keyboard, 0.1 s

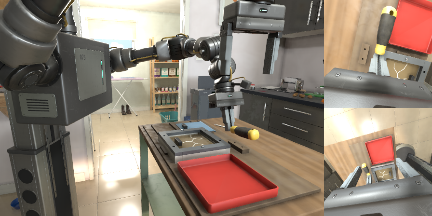R 180 11 404, 0 100 1, -96 0 -28, 99. L 233 215 612, 11 95 -30, -95 1 -32, 5. Base. Camera 1216, 0 23 97, 100 0 0

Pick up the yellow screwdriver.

R> a2 f3 w7 i4 j1 x33 L> a16 r11 s7 k6 l2 x5
